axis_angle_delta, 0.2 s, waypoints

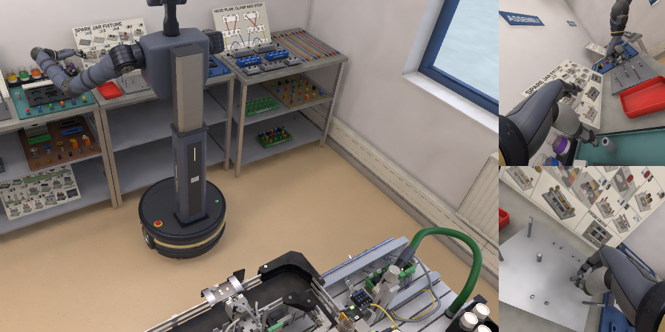R 491 -27 59, -4 0 -100, 100 -1 -4, 0, tips 15 36 124, 16 57 126, 7 44 64, -10 42 58, -21 41 52. L 581 328 143, 15 -48 -86, -25 83 -50, 96, tips 15 12 123, 21 -106 124, 4 -106 125, -13 -107 122, -28 -104 102. Base. Camera -1597 701 1247, 61 -45 -65, -53 -84 8

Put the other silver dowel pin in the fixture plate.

right position: 0.0 0.1 -0.3; rotation: -0.77 0.64 0.02 0.8; thumb: 0.1 0.7 -0.2; index: 0.1 -0.8 -0.3; middle: 0.0 0.0 0.1; ring: 0.0 -0.1 0.0; little: 0.0 0.0 0.0
base: 0.0 0.0 0.0
